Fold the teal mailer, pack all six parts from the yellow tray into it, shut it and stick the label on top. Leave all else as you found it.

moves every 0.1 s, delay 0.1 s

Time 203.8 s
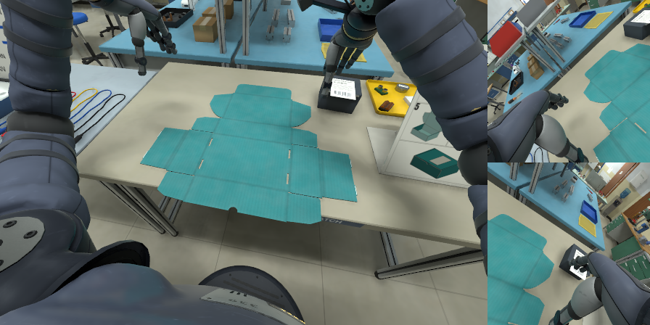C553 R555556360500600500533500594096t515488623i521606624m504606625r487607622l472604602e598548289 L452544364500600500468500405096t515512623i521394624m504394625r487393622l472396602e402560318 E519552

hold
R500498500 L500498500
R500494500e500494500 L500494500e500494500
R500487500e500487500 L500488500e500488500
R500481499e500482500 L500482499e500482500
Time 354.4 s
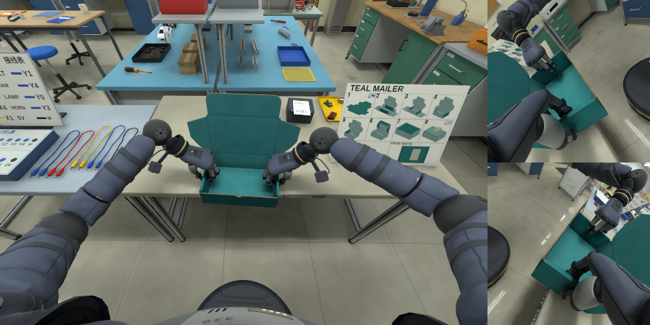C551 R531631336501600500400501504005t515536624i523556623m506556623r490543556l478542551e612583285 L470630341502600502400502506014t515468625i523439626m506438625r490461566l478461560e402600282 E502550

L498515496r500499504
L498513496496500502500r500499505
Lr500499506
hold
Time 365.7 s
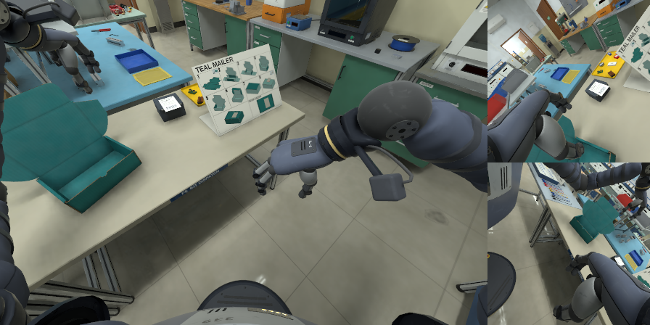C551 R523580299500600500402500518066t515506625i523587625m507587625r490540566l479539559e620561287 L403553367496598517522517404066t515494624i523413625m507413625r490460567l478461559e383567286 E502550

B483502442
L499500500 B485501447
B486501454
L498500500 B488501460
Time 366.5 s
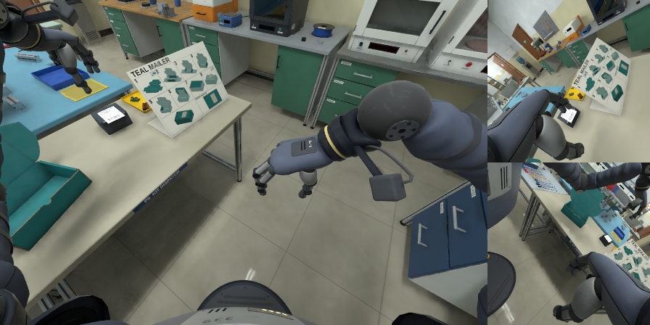C551 R523580299500600500402501518066t515506625i523587625m507587625r490540566l479539559e620561287 L403553366496598517522517404066t515494624i523413625m507413625r490460567l478461559e383567285 E502550

L499500499500499500500 B502501496
B507501499
L499501502500500500500 B515501499
B523501498
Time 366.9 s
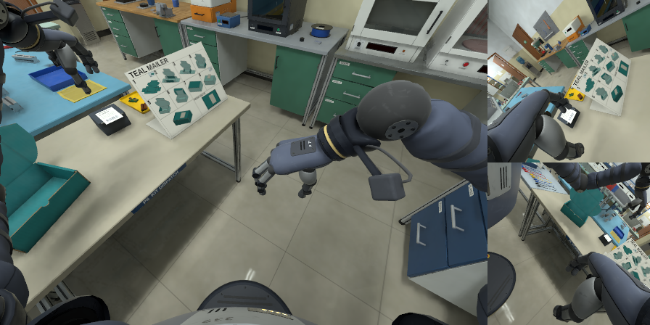C551 R523579299501600500402501518066t515506625i523587625m507587625r490540566l479539559e620561288 L403552366496598517522518404066t515494624i523413625m507413625r490460567l478461559e383567286 E502550

B531500496
B538500495
B544500498
B550500500
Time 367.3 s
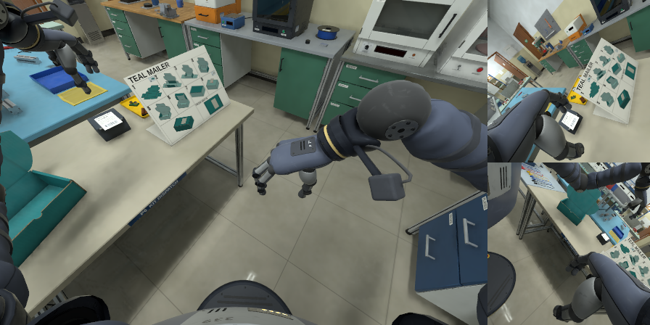C551 R523580299501600500402501518066t515506625i523587625m507587625r490540566l479539559e620561284 L402553366496598517522518404066t515494624i523413625m507413625r490460567l478461559e383567283 E502550

B556499500
L500501501 B561499501
B565499505
B568499507
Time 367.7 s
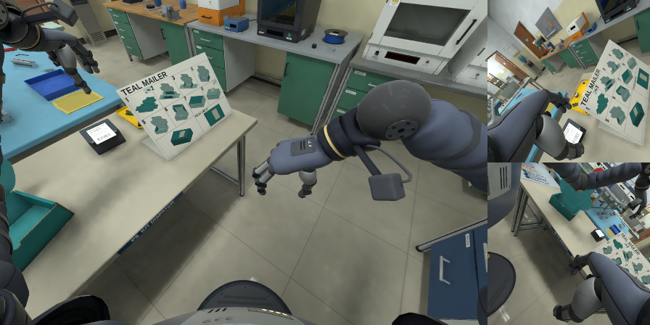C551 R523580299501600500402501518066t515506625i523587625m507587625r490540566l479539559e620561287 L403553366496598517522518404066t515494624i523413625m507413625r490460567l478461559e383567285 E502550

B570499508
B571499510
B572499511
B572499512
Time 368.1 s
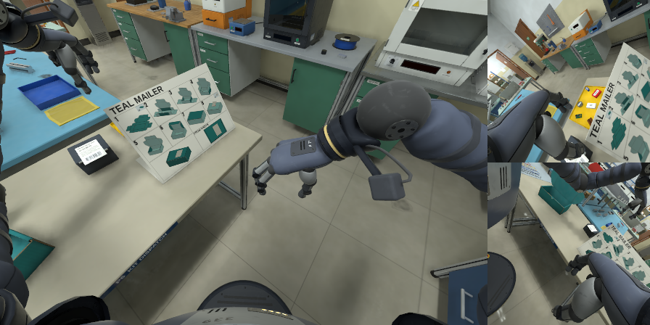C551 R523580299501600500402501518066t515506625i523587625m507587625r490540566l479539559e620561287 L403553366496598517522518404066t515494624i523413625m507413625r490460567l478461559e383567285 E502550

B570500513
B568500514
B565500512
B561500511
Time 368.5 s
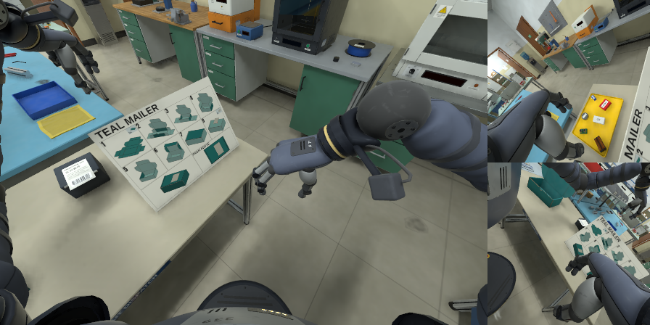C551 R523580299501600500402501518066t515506625i523587625m507587625r490540566l479539559e620561287 L403553366496598517522517404066t515494624i523413625m507413625r490460567l478461559e383567285 E502550

B557500511
B552500509
B545500508
B538500507
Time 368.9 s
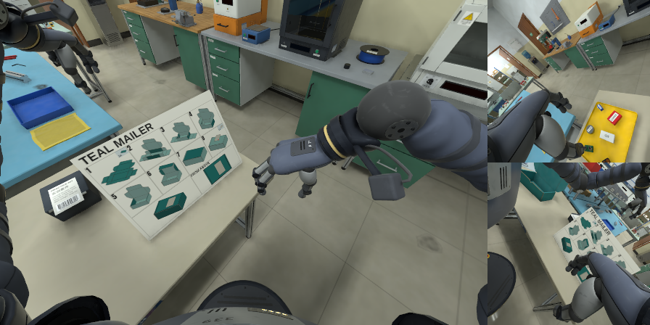C551 R523580299501600499402501518066t515506625i523587625m507587625r490540566l479539559e620560286 L403553366496598517522517404066t515494624i523413625m507413625r490460567l478461559e383567284 E502550

B531500506
B524499505
B516499503
B508499503
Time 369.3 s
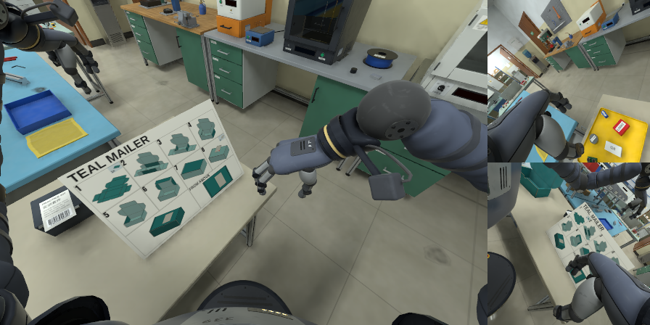C551 R523580299501600499402501518066t515506625i523587625m507587625r490540566l479539559e620561286 L403553366496598517522517404066t515494624i523413625m507413625r490460567l478461559e383567285 E502550

hold
hold
hold
hold
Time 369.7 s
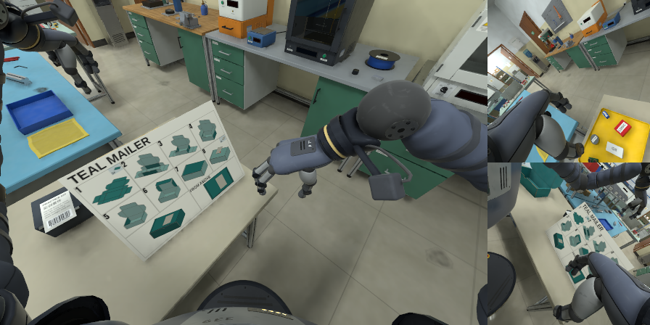C551 R523580299501600500402501518066t515506625i523587625m507587625r490540566l479539559e620561287 L403553366496598517522518404066t515494624i523413625m507413625r490460567l478461559e383567286 E502550

hold
hold
hold
L500504500500502500500i501499500m500499500 B500500500
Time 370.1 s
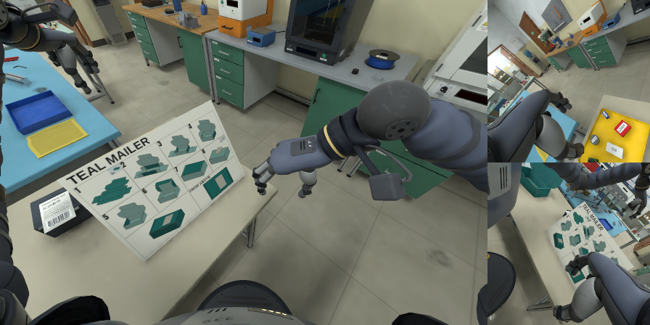C551 R523580299501600500402501518066t515506625i523587625m507587625r490540566l479539559e620561287 L403553366496598517522518404066t515494624i523413625m507413625r490460567l478461559e383567285 E502550

L498525503498510500500t500503500i501496500m500496500
L495548505496519501500i500496500
L494560505495523501500
L495561504495524501500
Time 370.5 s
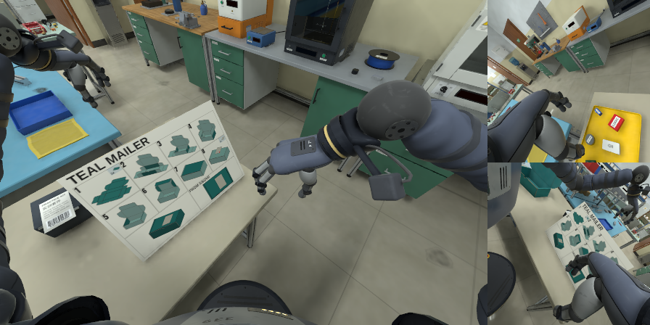C551 R523580299501600500402501518066t515506625i523587625m507587625r490540566l479539559e620561287 L401570368499599512499512401072t515497625i524409625m507409625r490460567l478461559e380574278 E502550

L496561505495524501500
L497562506495524500500
L497562506495524500500
L495560506496524501500
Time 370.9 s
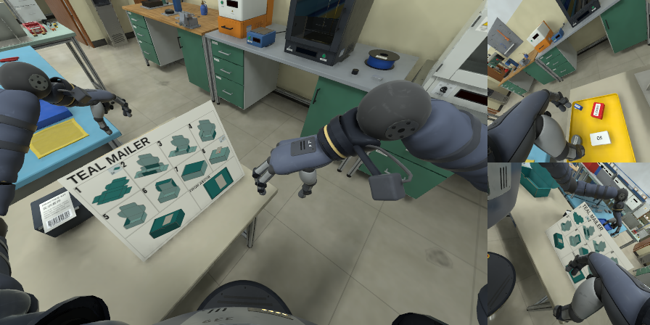C551 R523580299501600500402501518066t515506625i523587625m507587625r490540566l479539559e620561287 L400597370501600504464505407072t515497625i523409625m507409625r490460567l478461559e381581274 E502550

L495555504497520501500
L496549503497514501500
L499542502499508501500
L501535501
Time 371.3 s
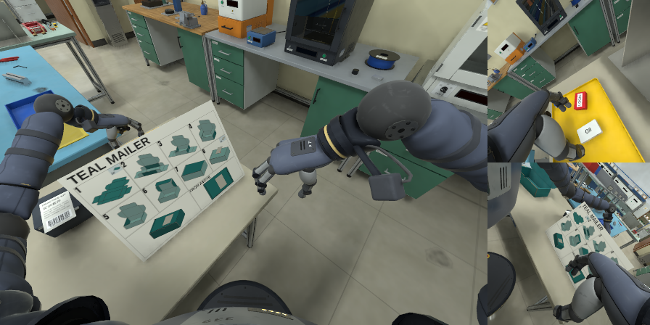C551 R523580299501600500402501518066t515506625i523587625m507587625r490540566l479539559e620561287 L399619371501600500444501417072t515497625i523409625m507409625r490460567l478461559e385587276 E502550

L501521500500500500500
L501507500
hold
hold
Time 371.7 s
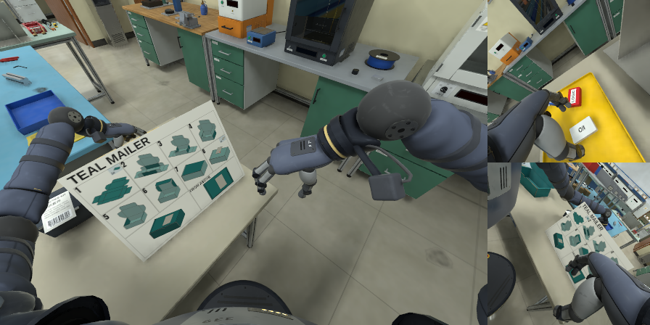C551 R523580299501600500402501518066t515506625i523587625m507587625r490540566l479539559e620561287 L399624371501600500444501417072t515497625i523409625m507409625r490460567l478461559e386589275 E502550

hold
hold
L499499500
hold
L499499500
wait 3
L500517499
L500532499
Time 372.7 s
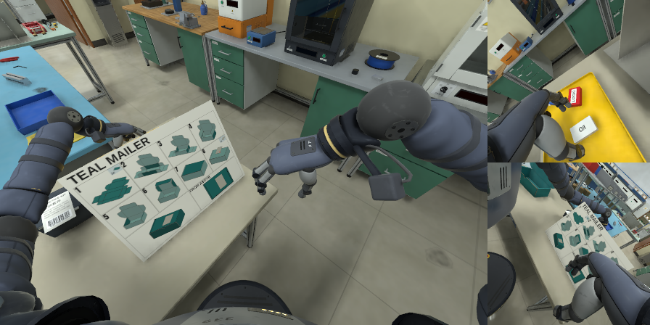C551 R523580299501600500402501518066t515506625i523587625m507587625r490540566l479539559e620561287 L398624371501600501444501417072t515497625i523409625m507409625r490460567l478461559e387589275 E502550

L500535499
L500526500
L501514500500500501500
hold
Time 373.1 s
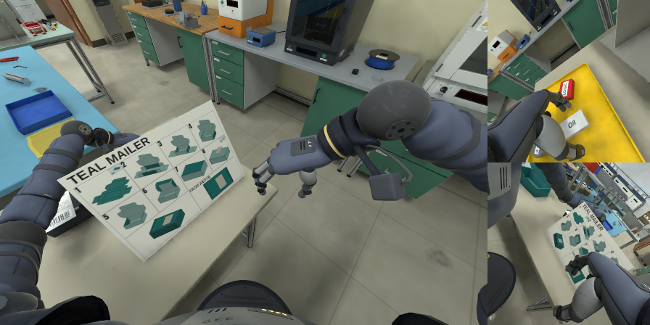C551 R523580299501600500402501518066t515506625i523587625m507587625r490540566l479539559e620561287 L398638371501600500444500417072t515497625i523409625m507409625r490460567l478461559e389593274 E502550

hold
hold
Lt500496500i500505500m500504500
Li500506500m500505500
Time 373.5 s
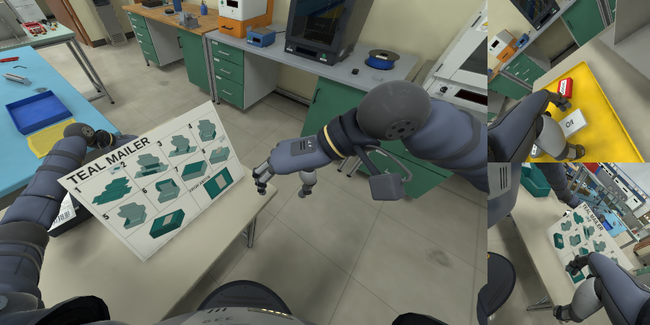C551 R523580299501600500402501518066t515506625i523587625m507587625r490540566l479539559e620561287 L398638371500600500444500417071t515496625i523410625m507410625r490460567l478461559e389593274 E502550

Lt500495500i500506500m500505500
Lt500496500i500506500m500505500
Lt500496500i500506500m500505500
Lt500496500i500505500m500505500
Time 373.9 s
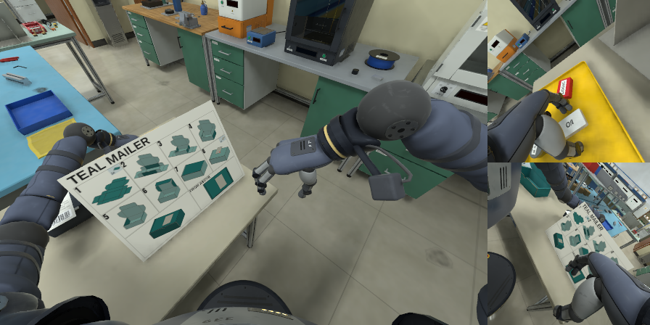C551 R523580299501600500402501518066t515506625i523587625m507587625r490540566l479539559e620561287 L398638371500600500444500417057t515490625i523419625m507417625r490460567l478461559e389593274 E502550

Lt500496500i500505500m500505500
Lt500496500i500505500m500505500
Lt500496500i500505500m500505500
Lt500496500i500504500m500505500
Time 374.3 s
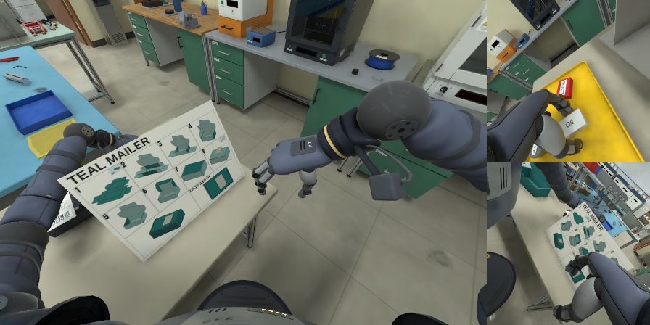C551 R523580299501600500402501518066t515506625i523587625m507587625r490540566l479539559e620561287 L398638371500600500444500417046t515486624i523425625m507423625r490460567l478461559e389593274 E502550

Lt500496500i500504500m500505500
Lt500496500i500504500m500505500
Lt500495500i500504500m500505500
Lt500495500i500504500m500505500
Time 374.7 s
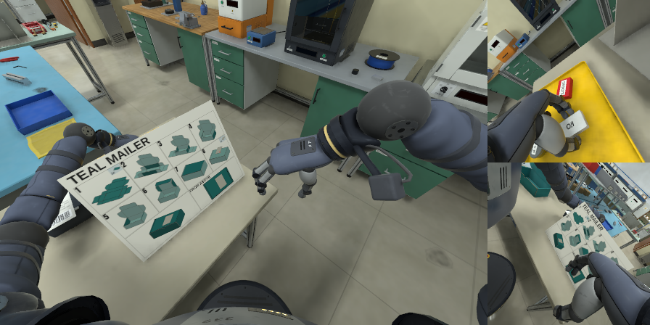C551 R523580299501600500402501518066t515506625i523587625m507587625r490540566l479539559e620561287 L398638371500600500444500417036t515481625i523430625m507430625r490460567l478461559e389593274 E502550

Lt500495500i500504500m500505500
Lt500498500i501500500m500501500
Lt501490498i500503499m500504498r500500498l501500499
Lt501481495i499507498m499507497r500500497l501500497
Lt502476493i498511497m499511496r500500497
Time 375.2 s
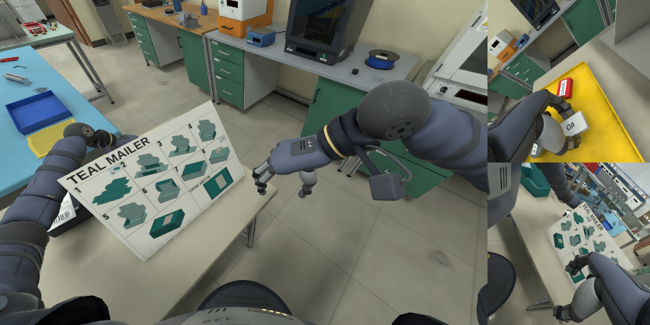C551 R523580299501600500402501518066t515506625i523587625m507587625r490540566l479539559e620561287 L398638371500600500444500417032t515478625i524431625m507431625r490460566l479461559e389593274 E502550

Lt502478494r500500497l500500498
Lt502478494i499512497m500512496r500500497l500500498
Lr500500497l501499498
Lt501478494r500500497l501499498
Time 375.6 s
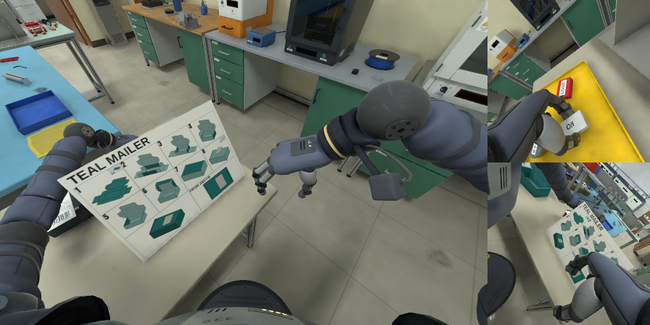C551 R523580299501600500402501518066t515506625i523587625m507587625r490540566l479539559e620561287 L398638371500600500444500417030t515477624i524432625m507432625r490460561l479460555e389593274 E502550

L500498500
L500486501r500499497l500500498
L500471501500501500500
L501461496500502500500
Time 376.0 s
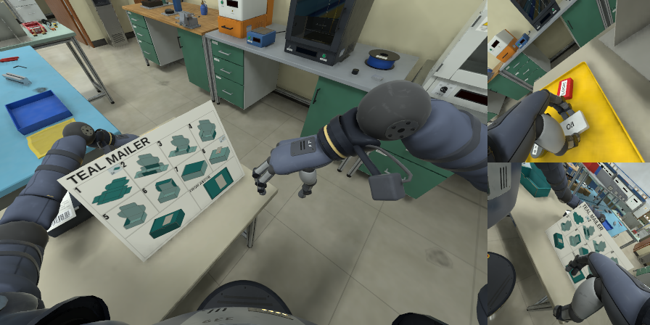C551 R523580299501600500402501518066t515506625i523587625m507587625r490540566l479539559e620561287 L399632371500600500443500418030t515477624i524432625m507432625r490459558l479459552e388591275 E502550

L502459489500504500500r500499498l500499499
L503460478500508500500
L505463468499512499500
L505466460499514499500t502477494r499499499l500499499
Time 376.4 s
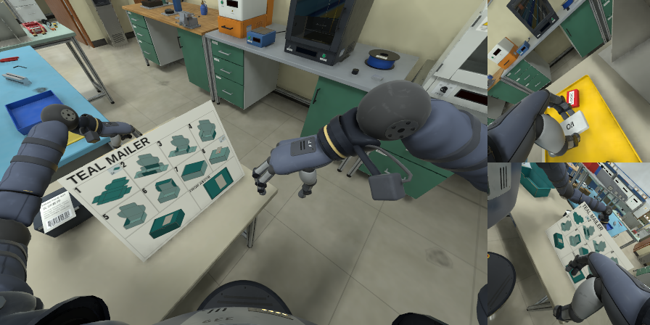C551 R523580299501600500402501518066t515506625i523587625m507587625r490540566l479539559e620561287 L400617365500600500436500423030t515477624i524432625m507432625r490459557l478459552e382586270 E502550

L505467457500516500500
L505468456500516500500
L505471458499515499500
L503483473499510499500
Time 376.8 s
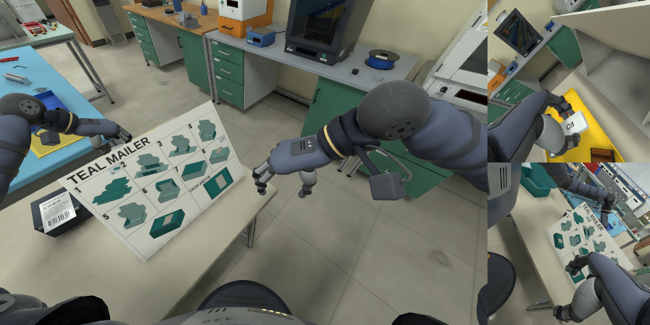C551 R523580299501600500402501518066t515506625i523587625m507587625r490540566l479539559e620561287 L402602347500600501421500439030t515477624i524432625m507432625r490458556l478458551e374579259 E502550

L501494490499504500500
hold
hold
hold
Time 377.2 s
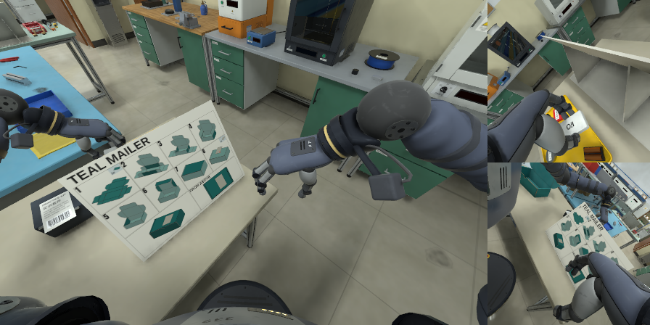C551 R523580299501600500402501518066t515506625i523587625m507587625r490540566l479539559e620561287 L403600342500600500417500444030t515477624i524432625m507432625r489458556l478458551e373578257 E502550

hold
B500500502
B500500509
B500500520
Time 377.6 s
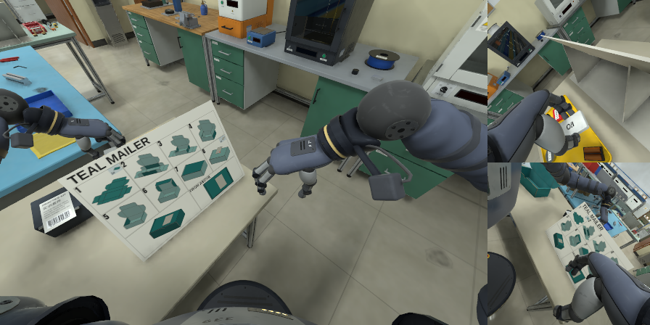C551 R523580299501600500402501518066t515506625i523587625m507587625r490540566l479539559e620561287 L403600342500600500417500444030t515477624i524432625m507432625r489458556l478458551e373578258 E502550

B500500530
B500500539
L498500499 B500500548
R499500500 B500500557
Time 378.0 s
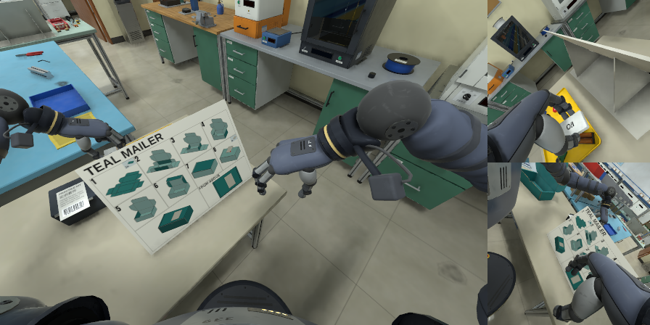C551 R523580299501600500402501518066t515506625i523587625m507587625r490540566l479539559e619561289 L403600342500600500417500444030t515477624i524432625m507432625r489458556l478458551e372578255 E502550

B500500564
B500500569
L499500499 B500500574
B500500577
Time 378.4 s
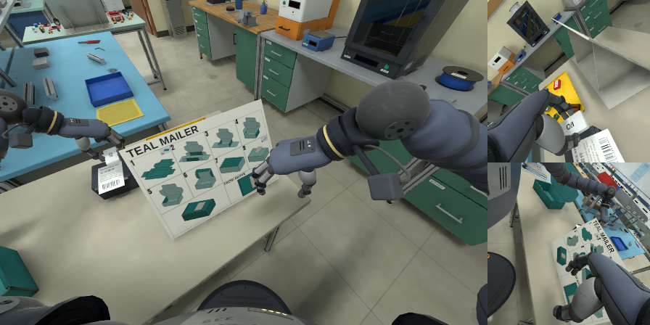C551 R523580299501600500402501518066t515506625i523587625m507587625r490540566l479539559e618561290 L402600342500600500417500444030t515477624i524432625m507432625r489458556l478458551e372578253 E502550

B500500580
B500500581
B500500581
B500500579
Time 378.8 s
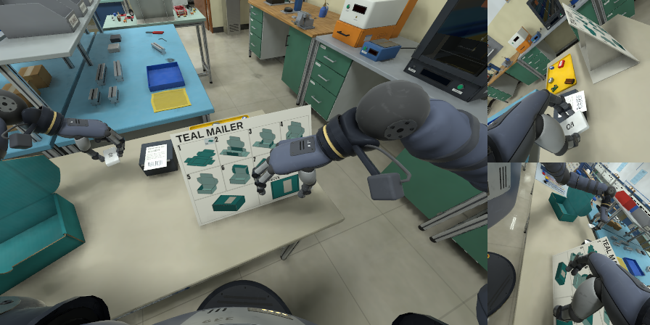C551 R523580299501600500402501518066t515506625i523587625m507587625r490540566l479539559e618561291 L402600342500600500417500444030t515477624i524432625m507432625r489458556l478458551e372578253 E502550

Lt503477494i498512497r500499500 B500500576
B500500572
B500500566
B500500560
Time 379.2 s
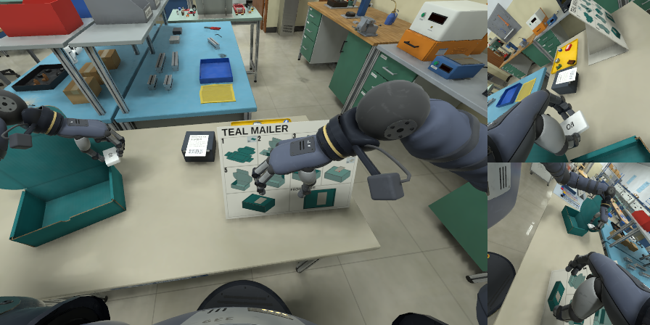C551 R523580299501600500402501518066t515506625i523587625m507587625r490540566l479539559e618561290 L402600342500600500417500444030t516477624i523432625m507432625r490457556l478458551e372578254 E502550

L501500500 B500500552
B500500544
B500500534
L502499500 B500500525
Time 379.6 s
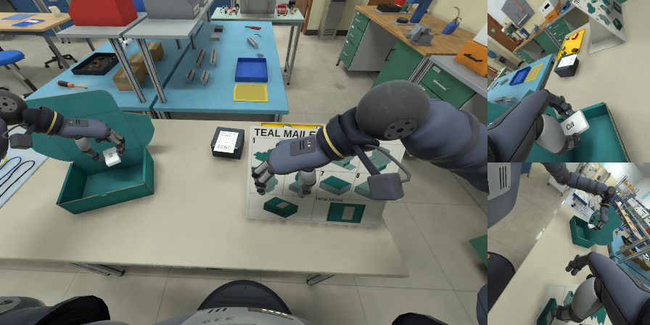C551 R523580299501600500402501518066t515506625i523587625m507587625r490540566l479539559e620561287 L402600342500600500417500444030t516477624i523432625m507432625r490457556l478458551e373578257 E502550

L502499501 B500500515
R502500500
hold
L501500500
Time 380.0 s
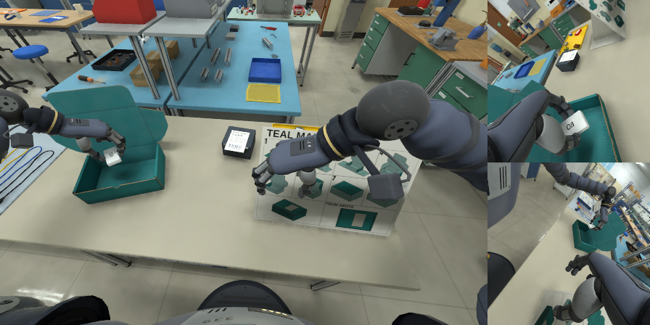C551 R523580299501600500402501518066t515506625i523587625m507587625r490540566l479539559e620561287 L403600342500600500417500444030t516477624i523432625m507432625r490457556l478458551e373578258 E502550

hold
hold
L481509505500508500500
L461519511500516500500
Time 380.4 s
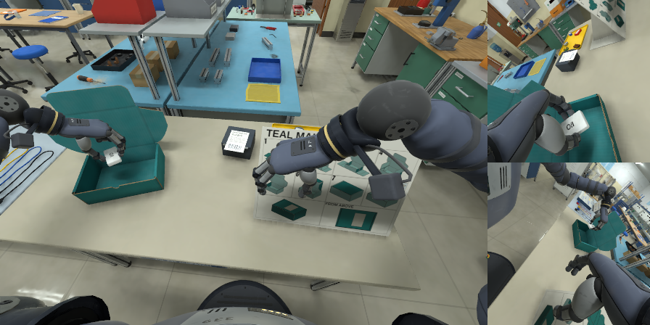C551 R523580299501600500402501518066t515506625i523587625m507587625r490540566l479539559e620561287 L402600342500600500416500445030t516477624i523432625m507432625r490457556l478458551e373578259 E502550

L452525514500518500500
L453528513500518500500
L463532509500515500500
L476535506500510500500t501477494
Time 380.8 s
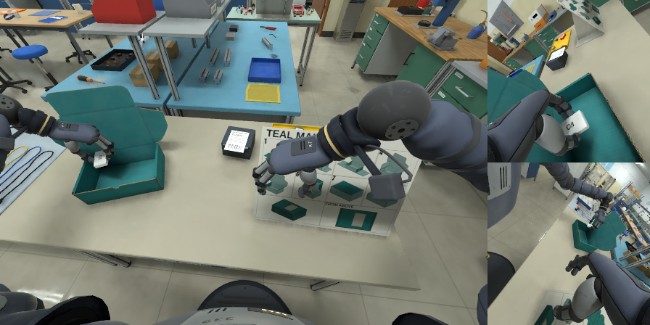C551 R523580299501600500402501518066t515506625i523587625m507587625r490540566l479539559e620561287 L382611347501600500405501468030t516477624i523432625m507432625r490457556l478458551e379579271 E502550

L487538504500505501500
L495539502
L499538500
L501534500
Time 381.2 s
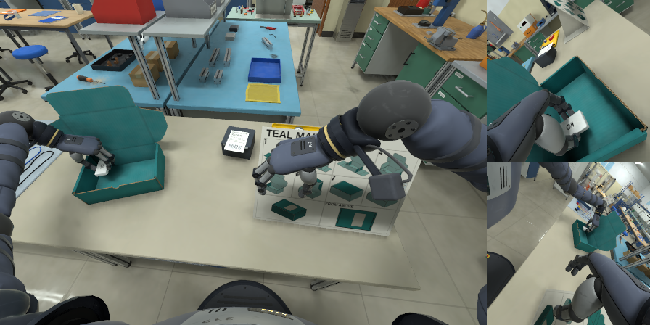C551 R523580299501600500402501518066t515506625i523587625m507587625r490540566l479539559e620561287 L377628349501600499403501475030t515477624i523432625m507432625r490457556l478458551e382582275 E502550

L501526500
L500518499
L500510499
hold
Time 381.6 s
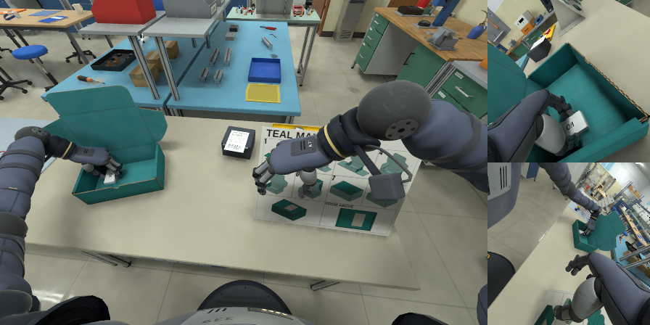C551 R523580299501600500402501518066t515506625i523587625m507587625r490540566l479539559e620561287 L378638349501600499403501475030t515477624i523432625m507432625r490457556l478458551e384585276 E502550

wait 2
Lt501483496i499509498m499509497
Lt500494499i500503499m500503499
Lt500501500i500499500m500499500
Lt500502500i500498500m500498500
Lt500503500i500497500m500497500
